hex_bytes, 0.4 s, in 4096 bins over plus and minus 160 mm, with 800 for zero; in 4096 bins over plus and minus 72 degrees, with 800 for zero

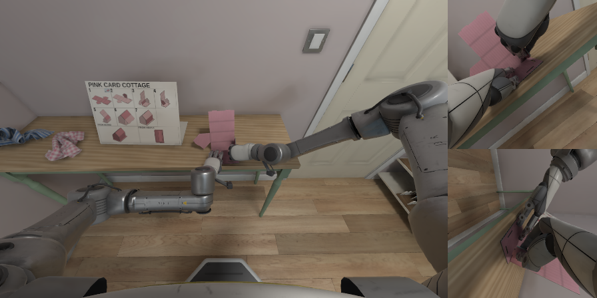R 52 569 484, -11 62 77, -99 0 -15, 0, tips 18 44 131, 19 50 132, 7 49 67, -11 47 60. L -33 632 396, 3 99 15, -11 15 -98, 37, tips 31 -107 98, 29 -155 105, 4 -165 111, -19 -156 105. Base. Head 0 49. Camera 606, 0 75 66, 100 0 0

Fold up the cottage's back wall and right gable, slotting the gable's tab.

8648058137F980F806FFF80180480C80B7D57E78008008008008008008008008008008008008877FA80C8048008008008127F57F0800800800800800800800800
